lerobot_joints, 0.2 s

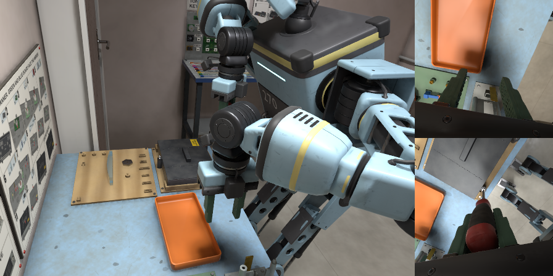R joints 157 0 -109 114 -53 59 143, 302 59 1044, 0 3 -100, -73 -69 -3, 29. L joints 113 71 -88 126 -89 91 -35, 392 320 960, 0 0 -100, -100 2 0, 50. Torso joints 429. Base. Camera 599 758 1399, -30 -82 -48, -95 29 9
{"right_j1.pos": 157.4, "right_j2.pos": 0.4, "right_j3.pos": -108.6, "right_j4.pos": 113.7, "right_j5.pos": -52.8, "right_j6.pos": 59.3, "right_j7.pos": 142.7, "right_grip.pos": 26, "left_j1.pos": 113.2, "left_j2.pos": 71.0, "left_j3.pos": -88.1, "left_j4.pos": 126.5, "left_j5.pos": -89.5, "left_j6.pos": 91.0, "left_j7.pos": -35.4, "left_grip.pos": 46, "t1.pos": 429.3, "forward.pos": 0.0, "left.pos": 0.0, "turn_left.pos": 0.0}

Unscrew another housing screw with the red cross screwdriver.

{"right_j1.pos": 154.4, "right_j2.pos": 1.5, "right_j3.pos": -106.9, "right_j4.pos": 113.8, "right_j5.pos": -55.5, "right_j6.pos": 61.4, "right_j7.pos": 131.4, "right_grip.pos": 0, "left_j1.pos": 113.2, "left_j2.pos": 70.8, "left_j3.pos": -88.1, "left_j4.pos": 126.3, "left_j5.pos": -89.5, "left_j6.pos": 91.1, "left_j7.pos": -35.4, "left_grip.pos": 46, "t1.pos": 429.2, "forward.pos": 0.0, "left.pos": 0.0, "turn_left.pos": 0.0}
